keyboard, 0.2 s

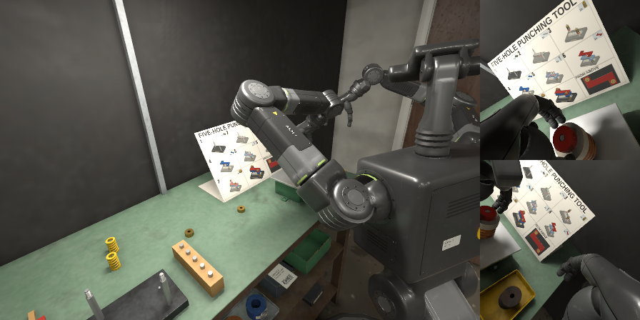R 399 315 993, 0 100 0, -89 0 46, 78, tips 15 0 125, 24 93 125, 6 94 126, -10 40 66, -22 39 60. L 200 377 847, 0 100 0, 85 0 -53, 46, tips 15 -16 124, 24 -77 125, 6 -77 125, -10 -40 65, -22 -39 59. Base. Camera 553, -3 42 91, 100 7 0

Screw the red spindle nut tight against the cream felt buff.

L> q24
